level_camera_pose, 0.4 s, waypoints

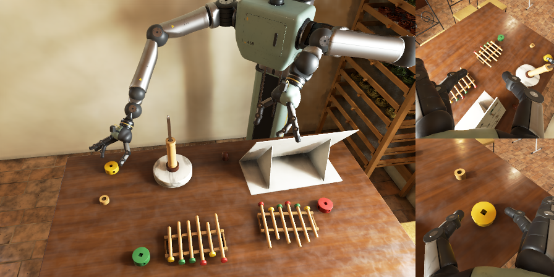R -399 980 917, -35 58 -74, -92 -5 39, 77, tips 0 -49 145, 23 100 131, 0 46 147, -23 103 129. L 210 633 744, -49 67 -56, -75 0 66, 66, tips 0 43 145, 23 -103 129, 0 -41 147, -23 -98 133. Base. Camera 1036, 1 68 73, 100 -2 0
R400745479465558426408495539077t500500500i500500500m500500500r500500500 L552658436451567444425500566066t500500500i500500500m500500500r500500500 B500500500

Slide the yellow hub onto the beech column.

R399753477465558426408494540073t500503500i500503498m500499500r500500501 L553658436451567445425500566066t500501500r500496496
